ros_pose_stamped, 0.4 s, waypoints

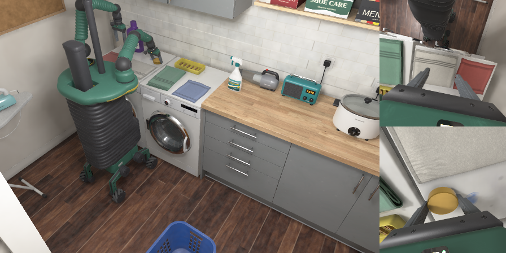R 698 24 879, 37 0 -93, 0 100 0, 81. L 423 169 1138, 0 0 -100, 1 100 0, 76. Base. Camera -1197 -1541 2205, 64 40 -66, 54 -84 1
right_pose: {position: {x: 0.6976, y: 0.0242, z: 0.8793}, orientation: {x: 0.000, y: 0.982, z: 0.000, w: 0.189}}
right_gripper: {position: 0.0811}
left_pose: {position: {x: 0.4230, y: 0.1693, z: 1.1383}, orientation: {x: 0.004, y: 1.000, z: -0.002, w: 0.001}}
left_gripper: {position: 0.0760}
base: {forward: 0.0000, left: 0.0000, turn_left: 0.000}

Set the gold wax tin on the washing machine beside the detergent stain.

right_pose: {position: {x: 0.6976, y: 0.0249, z: 0.8656}, orientation: {x: 0.000, y: 0.982, z: -0.001, w: 0.191}}
right_gripper: {position: 0.0711}
left_pose: {position: {x: 0.4224, y: 0.1695, z: 1.1384}, orientation: {x: 0.004, y: 1.000, z: -0.002, w: 0.001}}
base: {forward: 0.0000, left: 0.0001, turn_left: 0.000}
